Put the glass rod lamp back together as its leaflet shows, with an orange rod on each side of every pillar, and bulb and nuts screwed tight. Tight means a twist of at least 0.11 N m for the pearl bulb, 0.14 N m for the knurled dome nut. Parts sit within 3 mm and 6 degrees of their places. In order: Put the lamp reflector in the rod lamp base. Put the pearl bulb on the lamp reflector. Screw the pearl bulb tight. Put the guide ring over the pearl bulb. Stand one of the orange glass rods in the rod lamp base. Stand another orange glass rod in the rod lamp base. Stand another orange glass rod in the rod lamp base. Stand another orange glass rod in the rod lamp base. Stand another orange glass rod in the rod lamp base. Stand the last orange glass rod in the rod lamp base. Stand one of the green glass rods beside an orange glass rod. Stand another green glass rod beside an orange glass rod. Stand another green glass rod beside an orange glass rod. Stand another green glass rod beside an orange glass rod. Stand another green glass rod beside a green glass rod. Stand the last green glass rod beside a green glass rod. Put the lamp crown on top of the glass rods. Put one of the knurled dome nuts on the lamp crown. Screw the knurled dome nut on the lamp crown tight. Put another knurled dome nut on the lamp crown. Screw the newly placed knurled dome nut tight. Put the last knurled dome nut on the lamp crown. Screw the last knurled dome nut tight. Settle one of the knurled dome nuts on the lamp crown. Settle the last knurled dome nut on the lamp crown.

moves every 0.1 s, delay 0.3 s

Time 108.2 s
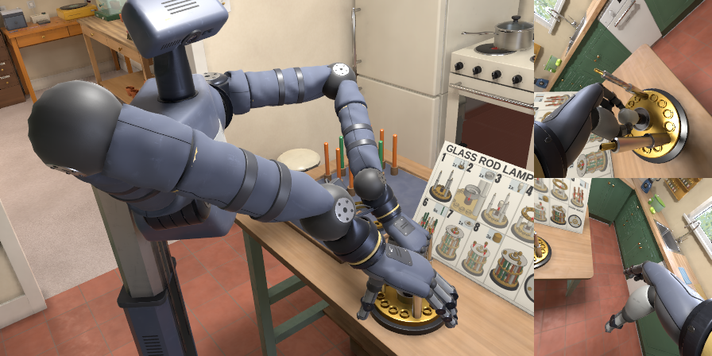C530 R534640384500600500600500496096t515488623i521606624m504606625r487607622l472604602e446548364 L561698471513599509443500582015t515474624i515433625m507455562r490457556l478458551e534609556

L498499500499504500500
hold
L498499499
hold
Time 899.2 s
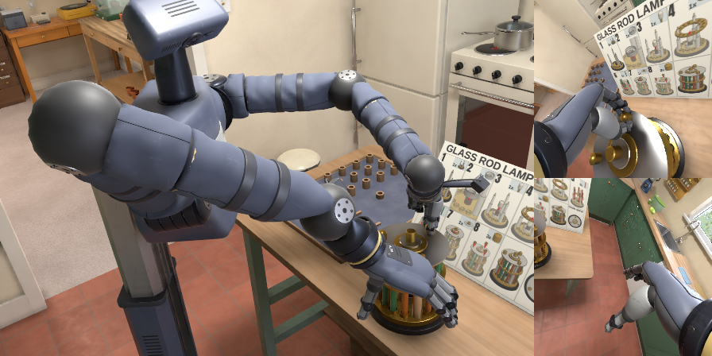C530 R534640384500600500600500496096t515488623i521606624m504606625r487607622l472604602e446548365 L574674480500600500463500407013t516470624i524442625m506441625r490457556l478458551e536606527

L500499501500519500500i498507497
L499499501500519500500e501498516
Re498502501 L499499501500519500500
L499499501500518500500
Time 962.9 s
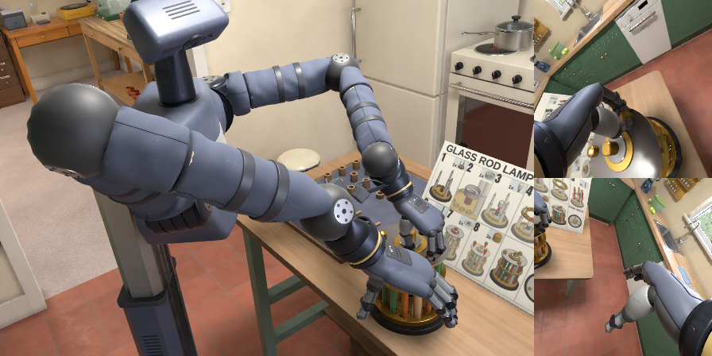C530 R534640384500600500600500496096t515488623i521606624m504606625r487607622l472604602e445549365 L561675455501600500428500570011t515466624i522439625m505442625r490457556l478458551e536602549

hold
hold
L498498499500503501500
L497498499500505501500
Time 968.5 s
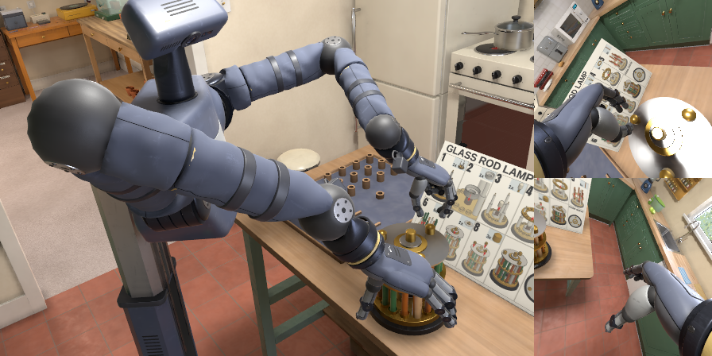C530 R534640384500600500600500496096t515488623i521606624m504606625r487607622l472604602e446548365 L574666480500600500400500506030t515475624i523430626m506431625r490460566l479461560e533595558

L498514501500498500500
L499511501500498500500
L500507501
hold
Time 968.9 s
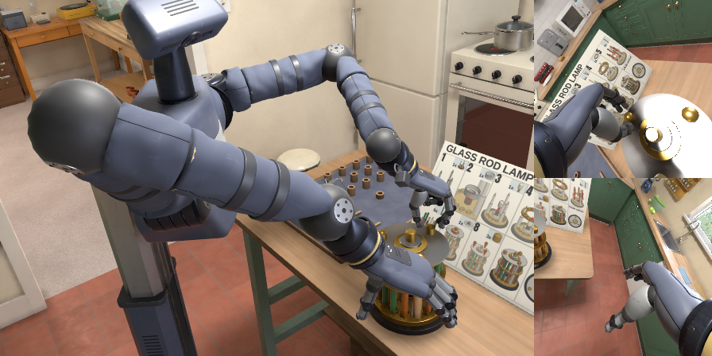C530 R534640384500600500600500496096t515488623i521606624m504606625r487607622l472604602e446548365 L574673480500600500400500502030t515475624i523430626m506431625r490460566l479461560e534599556

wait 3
Lt500495500i500506500m500505500
hold
Li500506499
Lt500496500i500506499m500505500
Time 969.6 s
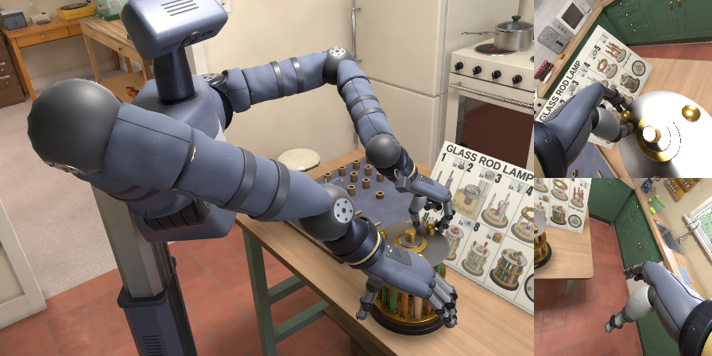C530 R534640384500600500600500496096t515488623i521606624m504606625r487607622l472604602e446548365 L574675480500600500400500501029t515475624i523430626m506431625r490460566l479461560e534600556

Li500506500m500505500
Lt500497500i500499500
Lt500502500m500505500
Lt500493498i499505498m500503498r500500499
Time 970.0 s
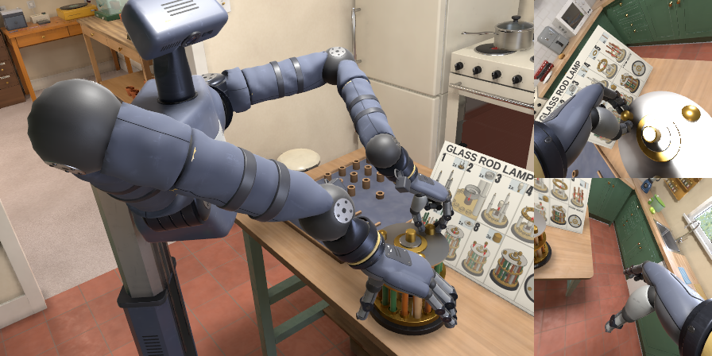C530 R534640384500600500600500496096t515488623i521606624m504606625r487607622l472604602e446548365 L574675480500600500400500501018t515470624i524437625m506437625r490460566l479461560e534600556

Lt502481494i498512497m500508496r500500497l500500498
Lt502479493i498513497m500509495l500500497
Lt502478492i498512496m499509496r500500497
Lt502477491i498513495m499510495r500500497l501500497
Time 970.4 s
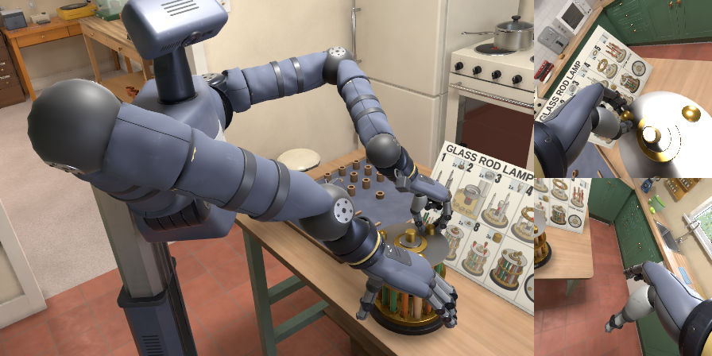C530 R534640384500600500600500496096t515488623i521606624m504606625r487607622l472604602e446548365 L574675480500600500400500501015t515469624i524438625m506440625r490460566l479461560e534600556

Lr500500497
Lm500509496r500500497l501499498
Lr500499497l500500498
hold
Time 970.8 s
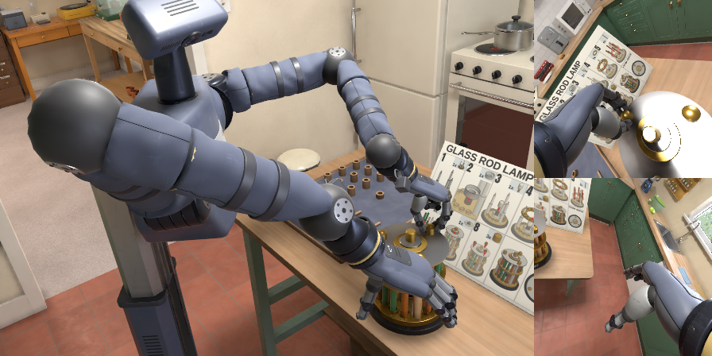C530 R534640384500600500600500496096t515488623i521606624m504606625r487607622l472604602e446548365 L574675480500600500400500501012t515468624i523439625m506441624r490460562l479461556e534600556

Lr500499497l500500498
L500499500500501500500
L499499499500503500500
L499500499500506500500t502478492r500499498l500499499
L500500499500508500500t502477491i498515495
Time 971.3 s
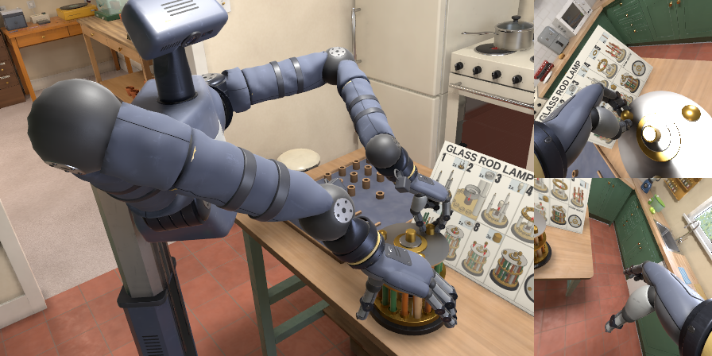C530 R534640384500600500600500496096t515488623i521606624m504606625r487607622l472604602e446548365 L574675480500600500400500501012t515467624i524439625m506441624r490459558l479461553e534600556

L500499498500510500500t502473489i497517494m500511495l500499499e498495505
Re500500500 L500499497500513500500t503470487i497518493m500512494r500499499l500499499
L500499497500513500500t503469486i497519493m500512494
L500498496499511500500t503468485i497521492m499513494l500499500
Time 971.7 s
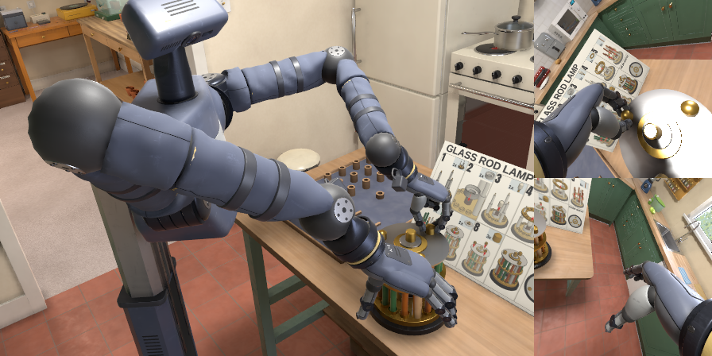C530 R534640384500600500600500496096t515488623i521606624m504606625r487607622l472604602e446548365 L574675480500600500401500510012t516467624i524439625m506442624r490458556l479460552e533599558

R499501498 L499498496499509500500t502467485
L499498495499507500500
L499498496500504500500
Lm501509495
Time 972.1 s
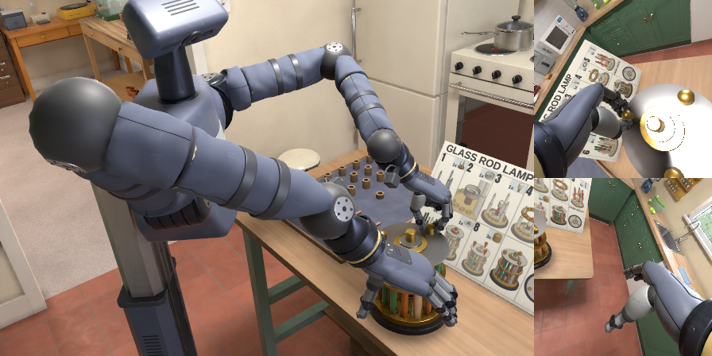C530 R534640384500600500600500496096t515488623i521606624m504606625r487607622l472604602e446548365 L574675480500600500403500525011t517467624i525439625m506444624r490457556l478459551e533598560

hold
hold
hold
hold
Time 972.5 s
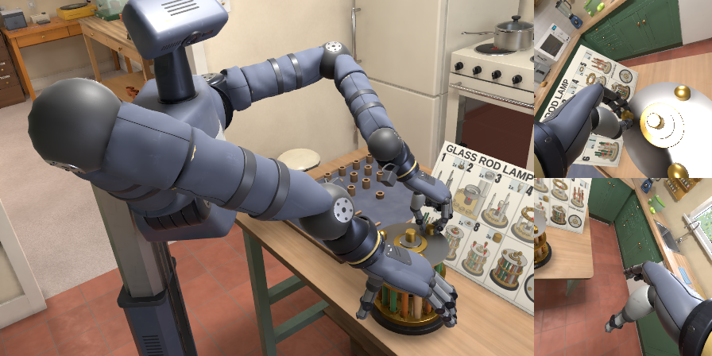C530 R534640384500600500600500496096t515488623i521606624m504606625r487607622l472604602e446548365 L574675480500600501405500531010t517467624i525439626m505445624r490457556l478458551e532598561

hold
R500500500 L498498497t500467484i495521491
hold
hold
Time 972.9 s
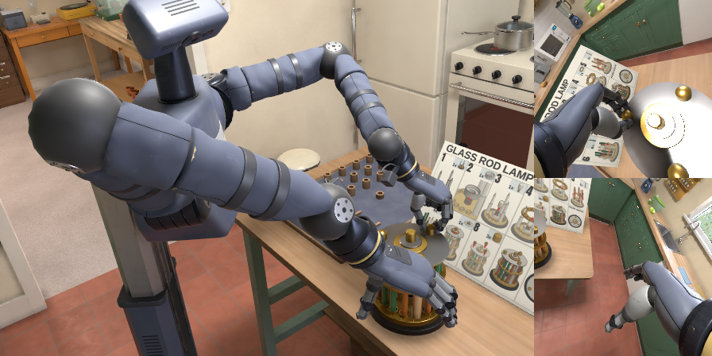C530 R534640384500600500600500496096t515488623i521606624m504606625r487607622l472604602e446548365 L574675480500600501405500531010t517467624i525439626m506444624r490457556l478458551e532598561

hold
hold
hold
hold
hold
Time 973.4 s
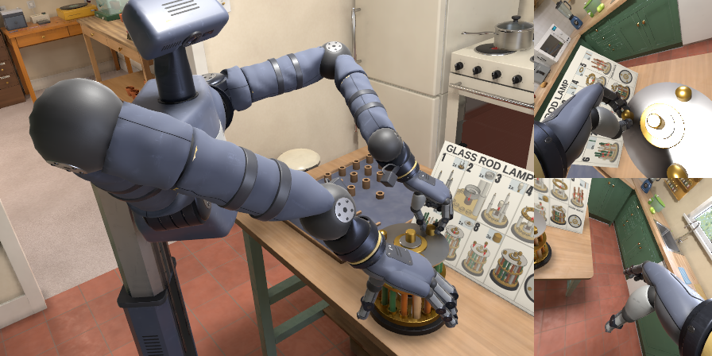C530 R535640384500600500600500496096t515488623i521606624m504606625r487607622l472604602e446548365 L574675480500600501405500532010t516467624i523439626m506444624r490457556l478458551e532598561

Lt500468485m500509496
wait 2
L499498498499502501500
L499498499499504501500
L498498499500506500500
L498498499500508500500
L498498499500508500500t499468485i497523490m500508496
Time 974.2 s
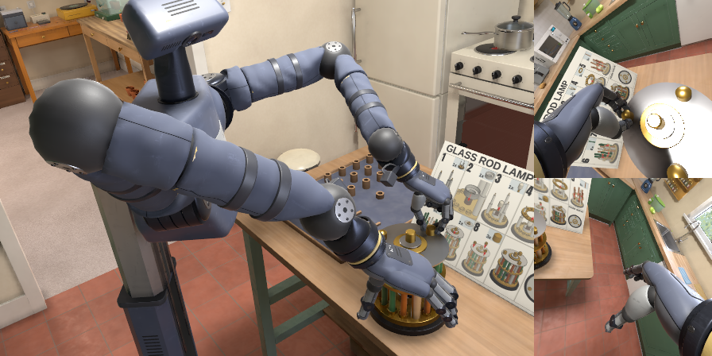C530 R535640384500600500600500496096t515488623i521606624m504606625r487607622l472604602e446548365 L574675480500600500406500534010t516466624i523438626m506444624r490457556l478458551e532598562

L498498499500506501500
L498498499500504501500
hold
hold
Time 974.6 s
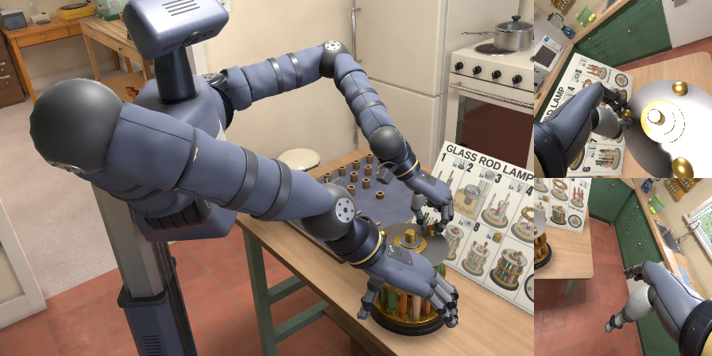C530 R535640384500600500600500496096t515488623i521606624m504606625r487607622l472604602e446548365 L574675480500600500410500543009t517466624i528439626m506445624r490457556l478458551e532598563

hold
L499497499
Lt500470486i489521490m500509496
L499497499499502500500
L500497499499504500500
L500497500500506500500
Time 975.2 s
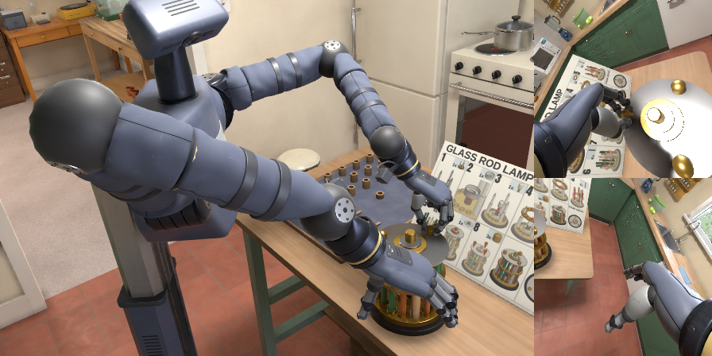C530 R535640384500600500600500496096t515488623i521606624m504606625r487607622l472604602e446548365 L574675480500600500410500544007t516465623i530441625m505444624r490457556l478458551e532598563

L499497500500508500500t501470486i488521490
L499497500500508500500
L499498500500506501500i489523488
L499498500499504501500
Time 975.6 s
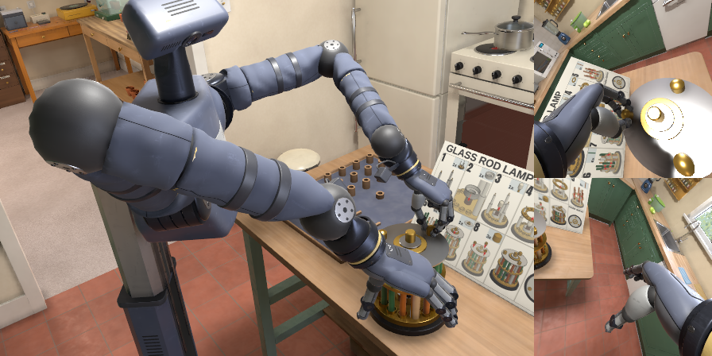C530 R534640384500600500600500496096t515488623i521606624m504606625r487607622l472604602e446548365 L574675479500600500413500550006t516465623i531443625m505444624r490457556l478458551e531597564

hold
Lt500475488i494525489m502508496
L500498500500500500500t501472486i494527488m502509495
Li495529487
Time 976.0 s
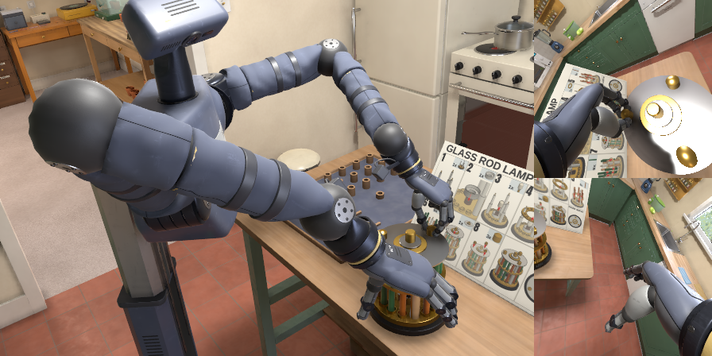C530 R534640384500600500600500496096t515488623i521606624m504606625r487607622l472604602e446548365 L574675479500600500418500557008t516464623i525437626m504444625r490457556l478458551e531597565

Lt499470486i498528488m501506497
L497498500i495528487m500505498
L497498499500502501500
L497498499500504501500
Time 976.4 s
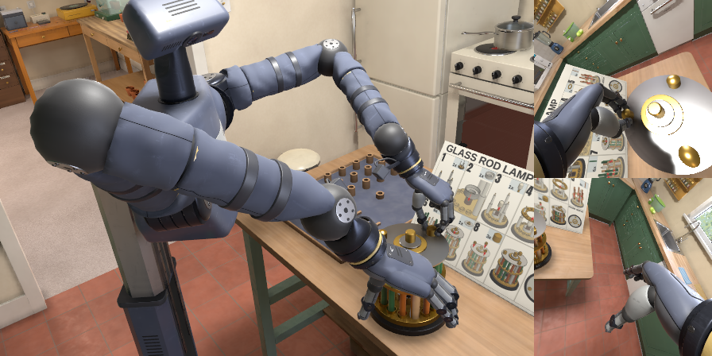C530 R535640384500600500600500496096t515488623i521606624m504606625r487607622l472604602e446548365 L575675480500600500418501557009t518465624i525437626m506445624r490457556l478458551e531597565

L497498500500506500500
L497498500500508500500
L497497500501508501500
L497497500500506501500
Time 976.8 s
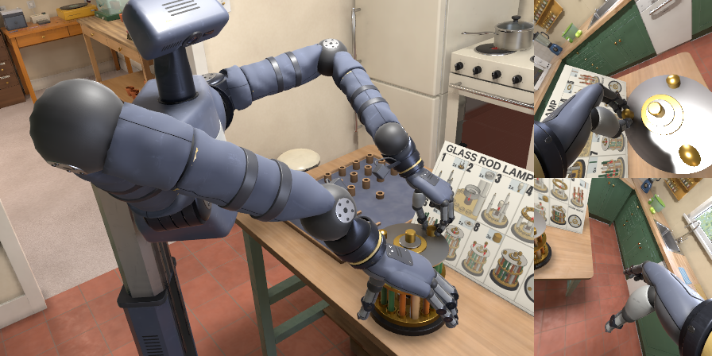C530 R535640384500600500600500496096t515488623i521606624m504606625r487607622l472604602e446548365 L575675479500600500420500559009t517465624i523436626m506446624r490457556l478458551e531597566

L497497500500504500500t498471486m500503498
hold
hold
hold
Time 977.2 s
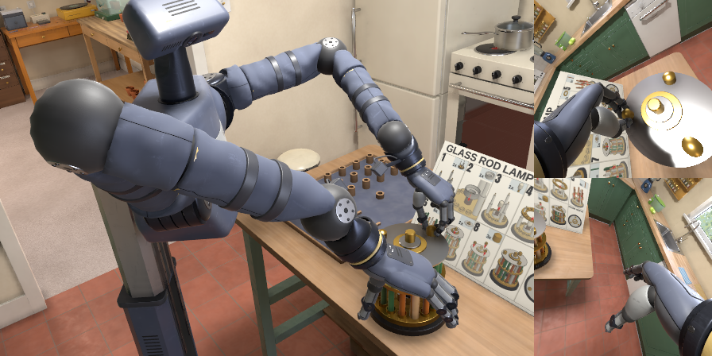C530 R535641384500600500600500496096t515488623i521606624m504606625r487607622l472604602e446548365 L575675480500600500425500566009t517465624i523436626m506446624r490457556l478458551e530596566

Lt497471486
hold
hold
hold
hold
Lt496471486i497529487
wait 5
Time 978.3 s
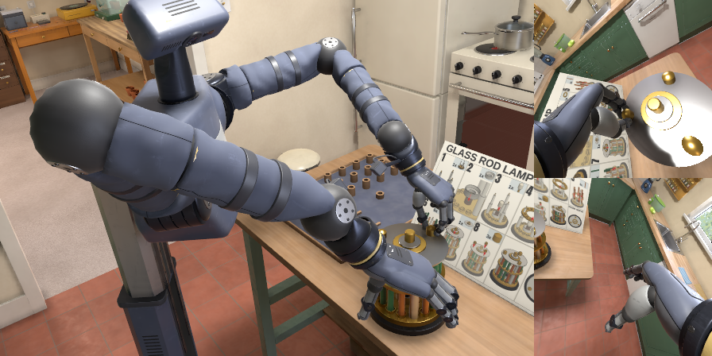C530 R535640384500600500600500496096t515488623i521606624m504606625r487607622l472604602e446548365 L575675480500600500426500567008t516465624i521436626m506446624r490457556l478458551e530596566

hold
Lt498476490i499524491m500502500
Lt498489497i500511497m500501500
Lt500501500i499500500m500499500
Lt500502500i498498500m500498500
Lt500503499i499497499m500497499
Lt500504499i499497499m500496499
Lt500510500i499492499m500485500r500500503l500501503
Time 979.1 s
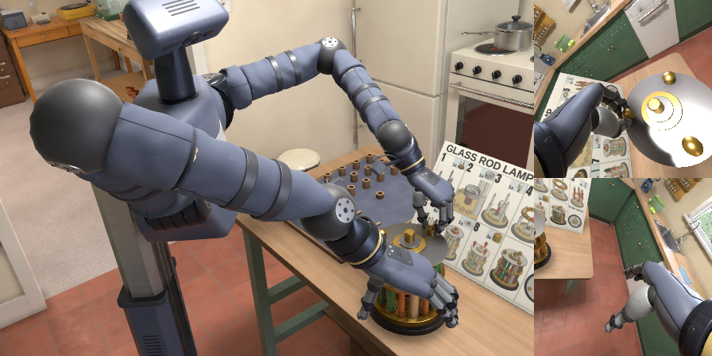C530 R535640384500600500600500496096t515488623i521606624m504606625r487607622l472604602e446548365 L575675480500600500426500567011t516466624i522434627m505445624r490457556l478458551e530596566

R499500499 L498500498t499512501i500488499m501481500r500501504
Lt499510501i502493499m501479500r500502507l501502506
L500501501i502500500m501492501
Lm500500501r500500504l500500503
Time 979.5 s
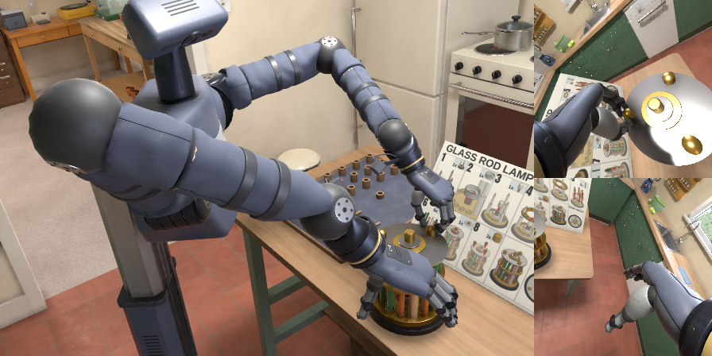C530 R534640384500600500600500496096t515488623i521606624m504606625r487607622l472604602e446548365 L574674479500600500426500567026t516473623i521428626m505436624r490457557l478459552e530596566

Lr500500502l500500502
Lr500500502l500500502
Lr500501502l501501502
hold
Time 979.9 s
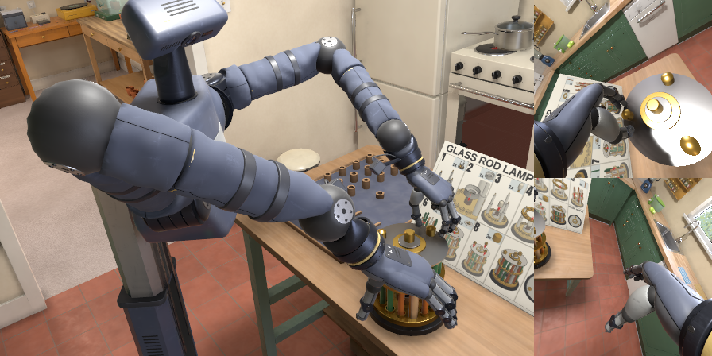C530 R534640384500600500600500496096t515488623i521606624m504606625r487607622l472604602e446548365 L574674479500600500426500567041t515480624i523425626m506424625r490459564l478460557e530596566

hold
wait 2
L499493500t500507500i500493500m500493500
L499486499500499500500t500515500i500485500m500485500
L499479499500498500500t500523500i500478500m500478500
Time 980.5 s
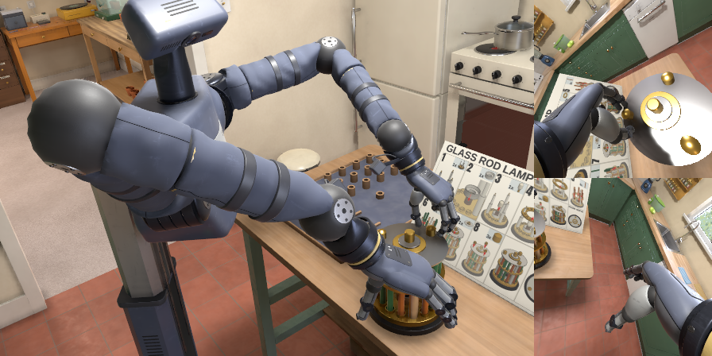C530 R534640384500600500600500496096t515488623i521606624m504606625r487607622l472604602e446548365 L574674479500600500426500567040t515481624i523426626m506425625r490460566l479461559e530596566

L498476501500497500500t501523500i500478500m500474500
L498473502500497500500t500518499m500482500
L498474504500496500500t500510498i500493499
L496479511500495500500i500496499
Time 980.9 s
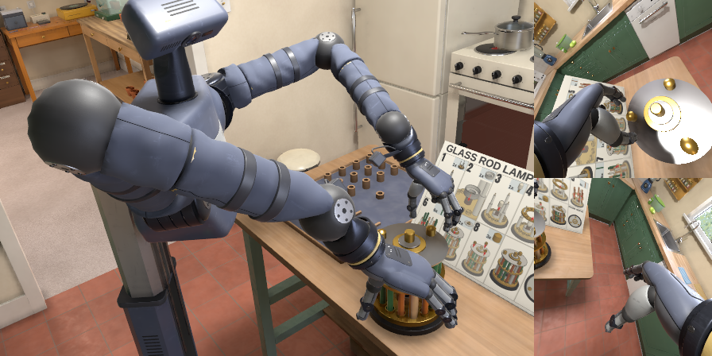C530 R534640384500600500600500496096t515488623i521606624m504606625r487607622l472604602e446548365 L574666479500600500424500565083t515502625i523404626m506404626r490460566l479461559e529592567

L492484519500495500500
L489491525500495500500
L488497529500494501500e486494524
L485500534500493501500
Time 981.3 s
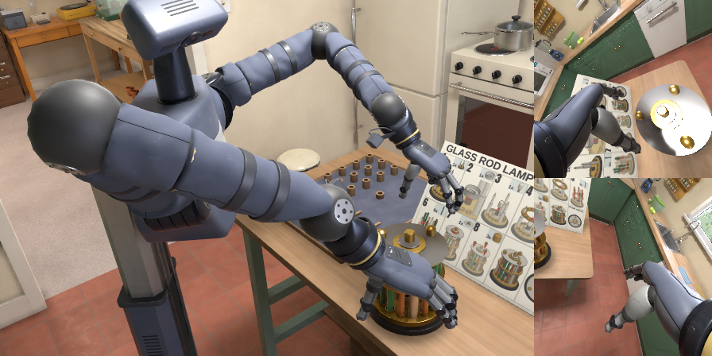C530 R534640383500600500600500496096t515488623i521606624m504606625r487607622l472604602e446548365 L572658483500600500421500561096t515512623i524396625m506394625r490460566l479461559e527587570

L481500538501493500500
L480499539501492500500
L480498539500492500500
L480499540500492500500
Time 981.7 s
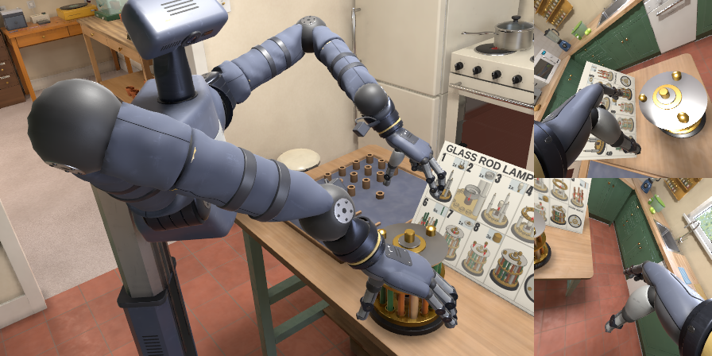C530 R534640384500600500600500496096t515488623i521606624m504606625r487607622l472604602e446548365 L565656498500600500414500552096t515512623i524394624m506394625r490460566l479461559e518585585

L481499540500492501500
L481498538500493501500
L482498535501494501500e467505526
L485499530501494500500
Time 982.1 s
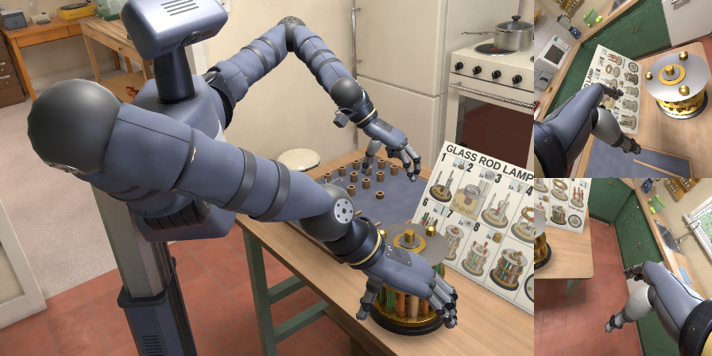C530 R534640384500600500600500496096t515488623i521606624m504606625r487607622l472604602e446548364 L556655515501600499409501541096t515512623i524395624m506394625r490460566l479461559e504588599

R500500500 L489500524501495500500
L493501518500496501500
L496500512500498501500
L498500507
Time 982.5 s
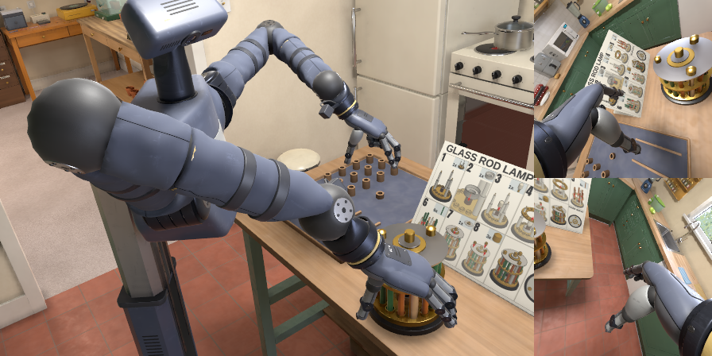C530 R534640384500600500600500496096t515488623i521606624m504606625r487607622l472604602e446548364 L548655529501600500405501532096t515512623i524395624m506394625r490460566l479461559e491592609

L499500502
hold
hold
hold
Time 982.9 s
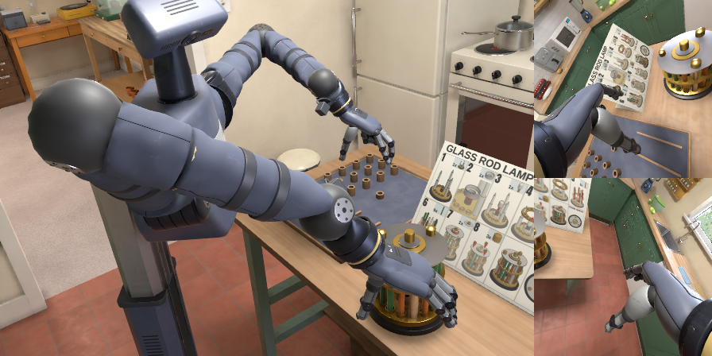C530 R534640384500600500600500496096t515488623i521606624m504606625r487607622l472604602e446548364 L547655532500600500405500531096t515512623i524395624m506394625r490460566l479461559e487593611

hold
hold
hold
hold
